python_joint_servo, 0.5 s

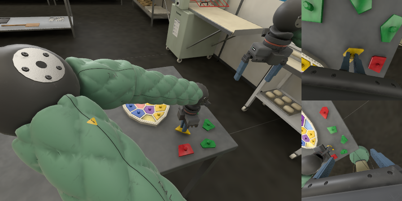R joints 101 18 -65 101 -73 115 -91, 638 68 306, 0 0 -100, 0 -100 0, 110. L joints -37 133 33 127 111 -61 -24, 608 271 30, 0 0 -100, -99 -16 0, 13. Torso joints 533. Base. Camera 177 482 615, 72 -7 -69, -3 -100 8
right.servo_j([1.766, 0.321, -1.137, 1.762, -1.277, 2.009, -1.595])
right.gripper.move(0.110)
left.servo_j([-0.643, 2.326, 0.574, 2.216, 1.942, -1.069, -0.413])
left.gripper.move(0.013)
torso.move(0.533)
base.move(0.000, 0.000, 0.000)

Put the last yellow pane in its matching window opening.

right.servo_j([1.766, 0.320, -1.137, 1.761, -1.277, 2.009, -1.595])
left.servo_j([-0.567, 2.245, 0.545, 2.144, 1.988, -1.172, -0.504])
left.gripper.move(0.008)
